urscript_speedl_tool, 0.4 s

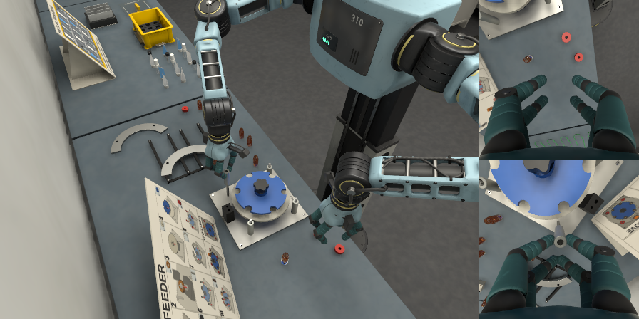R -69 770 626, -1 100 -2, -51 -3 -86, 13, tips 18 -13 131, 19 16 131, -19 4 131, -19 -8 131. L 209 721 390, 0 100 0, 99 0 17, 36, tips 18 26 131, 19 -26 131, -19 -26 131, -19 26 131. Base. Camera 1753, -1 76 65, 100 2 0

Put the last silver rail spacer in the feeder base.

speedl(in_tool([0.001, 0.000, 0.024, 0.00, 0.00, 0.00]), a=5) # right
rq_move(255) # right
set_thumb([0.000, 0.000, 0.000]) # right
set_index([0.000, 0.000, 0.000]) # right
set_middle([0.000, 0.000, 0.000]) # right
set_ring([0.000, 0.000, 0.000]) # right
speedl(in_tool([0.000, 0.000, 0.000, 0.00, 0.00, 0.00]), a=5) # left
rq_move(173) # left
set_thumb([0.000, 0.000, 0.000]) # left
set_index([0.000, 0.000, 0.000]) # left
set_middle([0.000, 0.000, 0.000]) # left
set_ring([0.000, 0.000, 0.000]) # left
set_base([0.000, 0.000, 0.000])
